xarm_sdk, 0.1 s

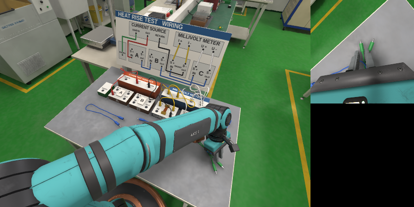R 364 -395 843, -27 -32 -91, -76 65 0, 17. Camera 67 -167 1484, 64 13 -76, 21 -98 2
arm.set_servo_cartesian([363.9, -395.2, 842.6, -180.0, -24.8, -130.3])
arm.set_gripper_position(134)

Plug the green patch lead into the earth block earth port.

arm.set_servo_cartesian([361.6, -402.3, 826.3, -179.9, -24.8, -131.2])
